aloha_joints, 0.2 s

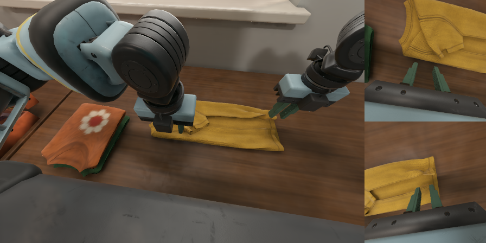R joints 143 54 -97 116 97 -89 63, 492 -245 825, 7 -1 -100, -1 -100 1, 22. L joints 130 25 -79 126 92 -99 101, 398 61 829, 12 -1 -99, 0 -100 1, 39. Torso joints 230. Base. Head 8 57. Camera 237 10 1116, 54 7 -84, 14 -99 0
[2.269, 0.431, -1.378, 2.202, 1.610, -1.735, 1.765, 0.35, 2.496, 0.936, -1.695, 2.032, 1.692, -1.557, 1.094, 0.20, 0.230, 0.000, 0.000, 0.000, 0.138, 0.993]

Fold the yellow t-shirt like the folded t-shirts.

[2.268, 0.476, -1.396, 2.185, 1.614, -1.721, 1.704, 0.38, 2.463, 0.896, -1.702, 1.917, 1.673, -1.546, 1.019, 0.11, 0.230, 0.000, 0.000, 0.000, 0.135, 0.993]
